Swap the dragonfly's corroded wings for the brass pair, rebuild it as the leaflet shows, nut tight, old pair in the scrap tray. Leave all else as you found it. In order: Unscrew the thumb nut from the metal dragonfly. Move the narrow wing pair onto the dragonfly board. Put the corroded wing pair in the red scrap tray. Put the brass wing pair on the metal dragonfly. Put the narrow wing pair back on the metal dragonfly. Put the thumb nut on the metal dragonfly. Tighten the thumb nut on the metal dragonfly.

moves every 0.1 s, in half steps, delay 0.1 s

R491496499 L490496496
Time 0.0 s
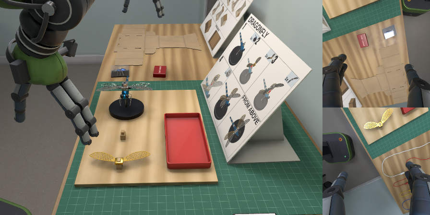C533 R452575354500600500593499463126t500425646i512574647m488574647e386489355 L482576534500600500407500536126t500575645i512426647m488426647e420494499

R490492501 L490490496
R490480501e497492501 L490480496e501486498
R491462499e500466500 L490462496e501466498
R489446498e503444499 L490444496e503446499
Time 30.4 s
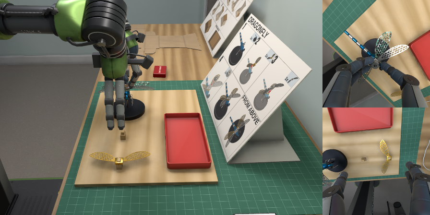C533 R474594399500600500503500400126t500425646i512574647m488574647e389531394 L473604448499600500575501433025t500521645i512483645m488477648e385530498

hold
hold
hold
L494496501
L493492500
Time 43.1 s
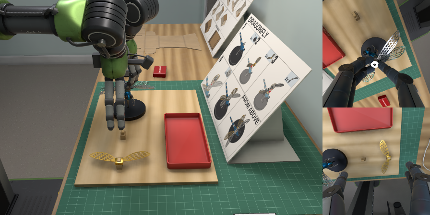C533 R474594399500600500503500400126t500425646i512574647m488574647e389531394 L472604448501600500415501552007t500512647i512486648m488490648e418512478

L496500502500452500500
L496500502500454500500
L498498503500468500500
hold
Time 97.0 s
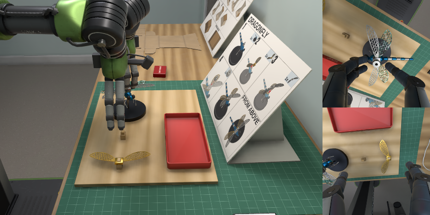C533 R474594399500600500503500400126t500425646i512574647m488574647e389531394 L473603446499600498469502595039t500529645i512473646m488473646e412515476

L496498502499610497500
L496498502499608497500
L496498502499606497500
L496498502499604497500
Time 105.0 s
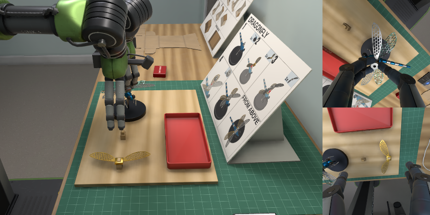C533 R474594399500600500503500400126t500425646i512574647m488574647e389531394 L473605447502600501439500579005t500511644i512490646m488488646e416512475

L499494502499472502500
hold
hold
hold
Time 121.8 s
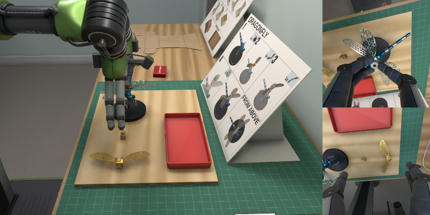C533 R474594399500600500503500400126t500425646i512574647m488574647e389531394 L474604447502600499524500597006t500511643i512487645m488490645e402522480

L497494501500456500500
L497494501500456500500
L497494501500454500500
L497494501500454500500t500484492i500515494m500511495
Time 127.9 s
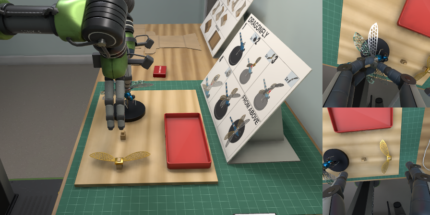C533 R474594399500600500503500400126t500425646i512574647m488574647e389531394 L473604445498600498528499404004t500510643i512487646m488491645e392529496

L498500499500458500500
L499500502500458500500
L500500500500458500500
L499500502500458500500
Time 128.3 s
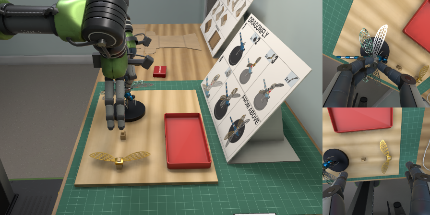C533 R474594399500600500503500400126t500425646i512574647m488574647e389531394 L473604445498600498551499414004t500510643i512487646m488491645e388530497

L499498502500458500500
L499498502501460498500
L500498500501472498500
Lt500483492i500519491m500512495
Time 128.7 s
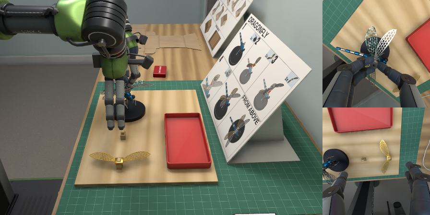C533 R474594399500600500503500400126t500425646i512574647m488574647e389531394 L473604445499600497570499429004t500510643i512487646m488491645e386530497

Lt500486494i500517492m500510496
hold
hold
L497498501
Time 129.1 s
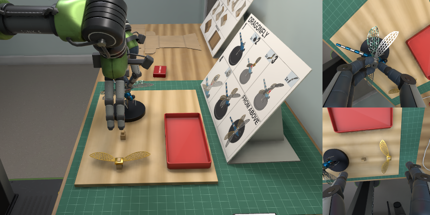C533 R474594399500600500503500400126t500425646i512574647m488574647e389531394 L473604445499600498575499433005t500511644i512487646m488491645e386530497

hold
L496496502
L496494502
hold
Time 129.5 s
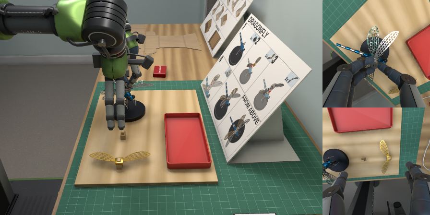C533 R474594399500600500503500400126t500425646i512574647m488574647e389531394 L473604445499600498575499433005t500511644i512487645m488491645e385530497

L499494502
hold
hold
hold
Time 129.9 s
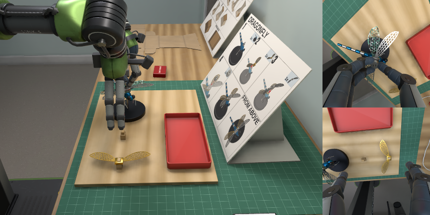C533 R474594399500600500503500400126t500425646i512574647m488574647e389531394 L473603445499600498575499433005t500511644i512487645m488491645e385530497

L497490501
L497480501
L497470501
L497464501
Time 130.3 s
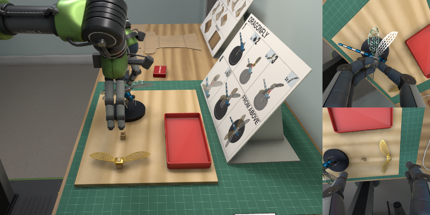C533 R474594399500600500503500400126t500425646i512574647m488574647e389531394 L473601445499600498575499433005t500511644i512487645m488491645e385530497

L499464502
L499468502
L499480502
hold
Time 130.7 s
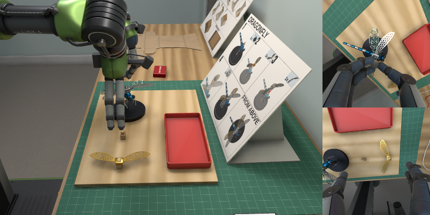C533 R474594399500600500503500400126t500425646i512574647m488574647e389531394 L473596445500600498575499433005t500511644i512487645m488491645e384531498

hold
hold
Rt500508500i500492500m500492500 L507496507
Rt500512500i500488500m500488500 L517494515
Rt500511500i500489500m500489500 L526490523
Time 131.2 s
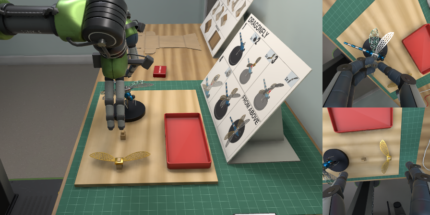C533 R474594399500600500503500400126t500427646i512572647m488572647e389531394 L474595446499600498575499433005t500511644i512487645m488491645e384531498

R498498503t500510499i500490499m500490499 L531490526
R498500511500498500500t500511500i500489500m500489500 L534488528
R497500520500494500500t500511500i500489500m500489500 L538488530
R496502528500492500500t500512500i500488500m500488500 L541486533
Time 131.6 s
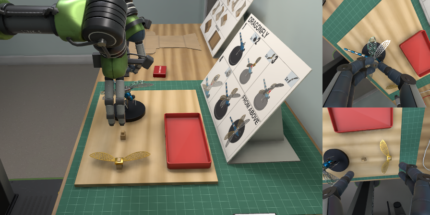C533 R474594399500600500503500400098t500442646i512557647m488557647e389531394 L479594450499600498575499433005t500511644i512487645m488491645e387530498

R497500536500488500500t500511500i500489500m500489500 L545486533
R497502543500488500500t500511500i500489500m500489500 L547486534
R498502546500486500500t500511500i500488500m500488500 L550484533
R496504549500486500500t500512500i500488500m500488500 L551484536503500499500
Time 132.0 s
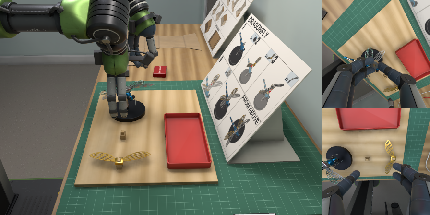C533 R474594405500600500509500400070t500455646i512543647m488543647e389531395 L486591455499600498575499433005t500511644i512487645m488491645e393528497

R496502552501484498500t500512500i500488500m500488500 L551484539
R495502553501484498500t500504499i500497499m500497499 L553484540
R496502556501482498500t500514497i500489498m500489498 L553484540
R496504559500482500500t500504499i500497499m500497499 L553484540
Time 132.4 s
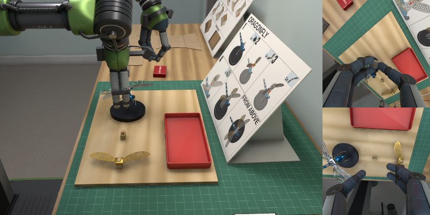C533 R473595413500600500517500402045t500468646i512531647m488531647e390531396 L495589461499600499574500433005t500511644i512487645m488491645e400526497

R498504560500482500500t500513497i500490498m500490498 L552486542
R498502560500482500500t500497501i500501501m500501501 L552484542
R497502557500482500500i500502501m500502501 L552484542501498498500
R498502556500482500500 L551484539
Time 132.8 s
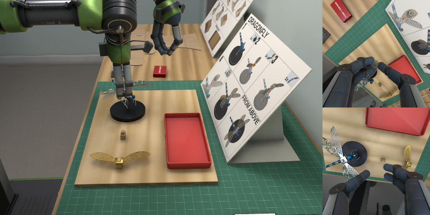C533 R473596423500600500528499404029t500478643i512524645m488524645e392530398 L505587468499600499575500433005t500511644i512487645m488491645e407523498

R500502554500482500500t500497501 L551484536
R501502552500482500500 L549484535
R497502550500484500500 L544486535
R497504547500484500500 L543486534
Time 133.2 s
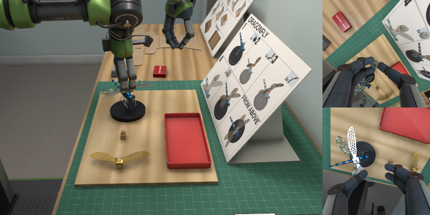C533 R473597432500600499538499407038t500472645i512527646m488527646e395529401 L514585474500600499575499434005t500511644i512487645m488491645e415519499

R497504547500486500500 L539486529
R496504545500486500500 L537486528
R496502540502488501500 L535486527503500499500
R497500536503488499500 L532488524
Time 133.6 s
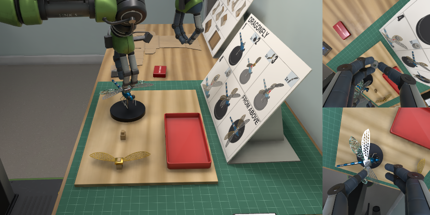C533 R473597440500600499546499411039t500471645i512527646m488527646e398528403 L521583479500600499575500434005t500511644i512487645m488491645e422514501

R498500529503490499500 L526490523
R495500520 L514492516
hold
R496498502
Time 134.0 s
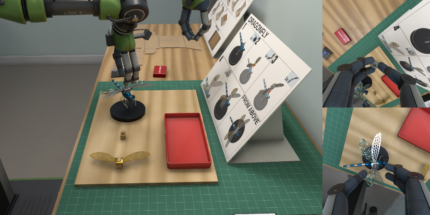C533 R473598445500600500551500414039t500471645i512527646m488527646e400528405 L526581483500600500575500434005t500511644i512487645m488491645e427510502

hold
hold
L498498499
hold
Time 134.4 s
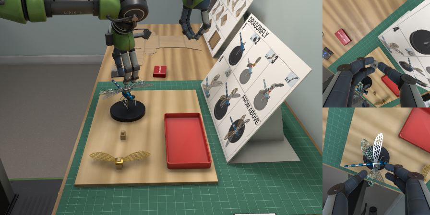C533 R473598446500600500551500414039t500471645i512527646m488527646e400528405 L526581484500600500575500434005t500511644i512487645m488491645e428510502

hold
R501498498
hold
hold
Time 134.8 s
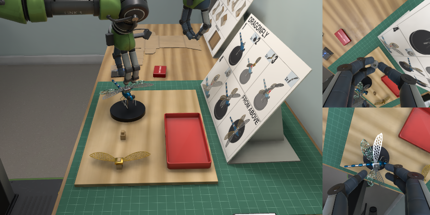C533 R473598446500600500551500414039t500471645i512527646m488527646e400528405 L526581484500600500575500434005t500511644i512487645m488491645e428510502

R498500499
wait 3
R497504501t500505500i500496500m500496500
R497508501
R497516501t500502500i500499500m500499500
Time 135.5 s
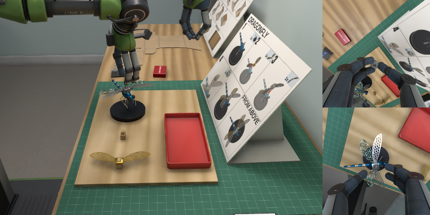C533 R473598446500600500551500414037t500472645i512527646m488527646e400527405 L526581484500600500575500434005t500511644i512487645m488491645e428510502

R497520501t500507498i500495499m500495499
R497524501498498499500t500501500i500498500m500498500
R496526500t500506498i500495499m500495499
R497526501t500498501i500501501m500501501
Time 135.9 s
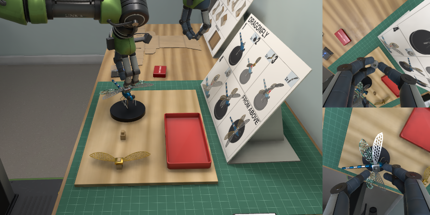C533 R473601446500600500551500414027t500478645i512522646m488522646e401527406 L526581484500600500575500434005t500511644i512487645m488491645e428510502

R496524500i500501501m500501501 Lt500484493m500509497
R498522499
R497518498
hold
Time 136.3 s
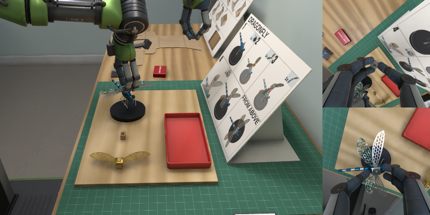C533 R473606446500600499552499415028t500477645i512523647m488523647e402527406 L526581484500600500575500434005t500511644i512487645m488491645e428510502

hold
hold
R497500501t500504500i500495500m500495500
Rt500505500i500494500m500494500
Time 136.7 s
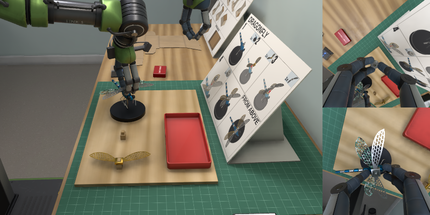C533 R473607446500600499552499415029t500477645i512523647m488523647e402527406 L526581484500600500575500434005t500511644i512487645m488491646e428510502

R499500502t500505500
Rt500505500i500494500m500494500
Rt500505500i500494500m500494500
Rt500501500i500497500m500499500
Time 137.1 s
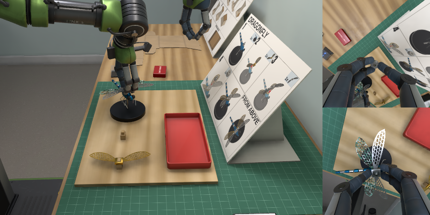C533 R473607446500600499552499415017t500482646i512517647m488517647e402527406 L526581484500600500575500434005t500511644i512487645m488491646e428510502

Rt500505498i500496498m500496498
Rt500510496i500493497m500492497
Rt500514494i500490495m500489495
Rt500513495i500490496m500490496 Lt500485493m500510495
Ri500489496m500489496
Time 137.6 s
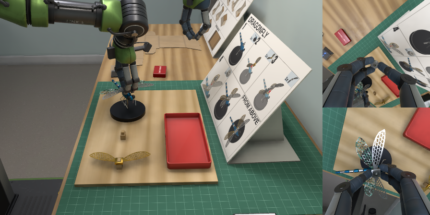C533 R473608446500600499552499415015t500484645i512515647m488516647e403527406 L526581484500600500575500434005t500511644i512487645m488491646e428510502

hold
hold
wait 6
R497496501
hold
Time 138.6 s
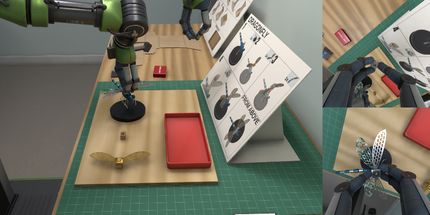C533 R473607446501600499552499415014t500484645i512515647m488515647e403527406 L526581484500600500575500434005t500511644i512487645m488492645e428510502

R497494501
R498492499
R498490499
hold
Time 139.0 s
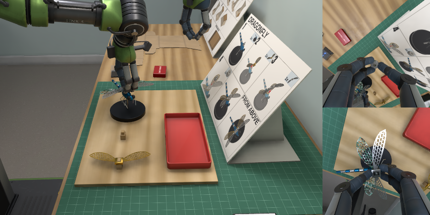C533 R473607446501600499552499415014t500484645i512515647m488515647e402527406 L526581484500600500575500434005t500511644i512487645m488492645e428510502

R497492501
hold
hold
hold
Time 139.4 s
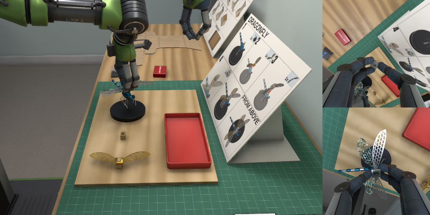C533 R473606446501600499552499415014t500484645i512515647m488515647e402527406 L526581484500600500575500434005t500511644i512487645m488492645e428510502

R497486498
R497472498
R497466498500502500500
R498470496500506500500
R498482477502516501500
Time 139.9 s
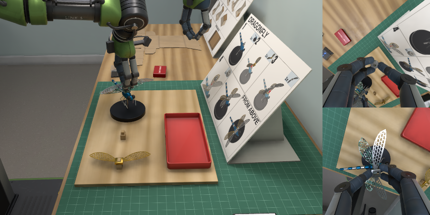C533 R473602446501600499552499414014t500484645i512515647m488515647e401527406 L526581484500600500575500434005t500511644i512487645m488492645e428510502

R500490455502526501500
R497500425502534501500
R497502406500538500500
R496506396500538500500
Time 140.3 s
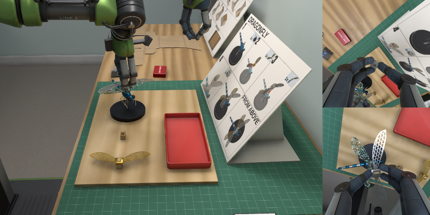C533 R473600440500600500541500409014t500484645i512515647m488515647e397529403 L526581484500600500575500434005t500511644i512487645m488492645e428510502

R494510395500536500500
R495520398500532500500
R496528401498530499500
R496536415498526499500
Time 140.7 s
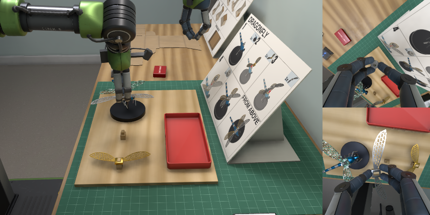C533 R472602422500600501520501402014t500484645i512515647m488515647e391530398 L526581484500600500575500434005t500511644i512487645m488492645e428510502

R496542434497524501500
R498542461498516499500
R499540483498510499500
R499536494
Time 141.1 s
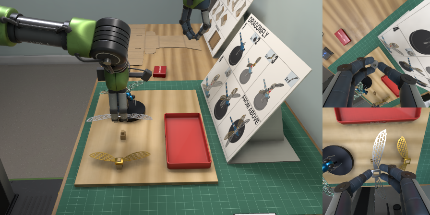C533 R472609410499600500506500400014t500484645i512515647m488515647e390531396 L526581484500600500575500434005t500511644i512487645m488492645e428510502

R498532499
R497522501
hold
hold
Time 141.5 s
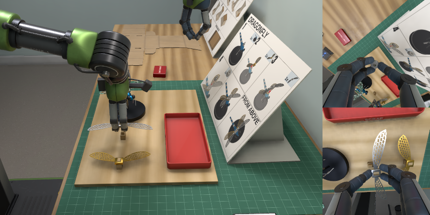C533 R472615409500600500505500400014t500484645i512515647m488515647e391530395 L526581484500600500575500434005t500511644i512487645m488492645e428510502

R497500501
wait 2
R499502506
R499506513
R498510518
